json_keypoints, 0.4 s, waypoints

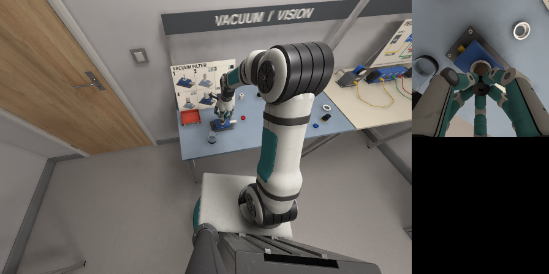R 557 125 106, -1 0 -100, 11 -99 0, 21, tips 0 -18 146, 18 -6 146, 11 16 147, -11 15 146, -17 -5 147. Camera 9 193 785, 50 4 -87, 8 -100 0
{"arm": {"points": [557.5, 125.7, 226.4, 554.7, 145.6, 106.4, 559.0, 105.0, 106.5], "thumb": [0.0, -18.3, 146.4], "index": [18.3, -6.0, 146.1], "middle": [10.7, 15.8, 146.5], "ring": [-10.6, 14.6, 146.2], "little": [-17.0, -5.1, 146.7]}}

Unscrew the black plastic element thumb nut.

{"arm": {"points": [557.5, 126.3, 227.5, 546.1, 133.2, 107.5, 567.7, 118.2, 107.4], "thumb": [0.0, -5.4, 139.5], "index": [1.3, -0.9, 136.1], "middle": [0.6, -1.1, 135.6], "ring": [0.2, 0.6, 136.2], "little": [1.8, 0.8, 135.7]}}
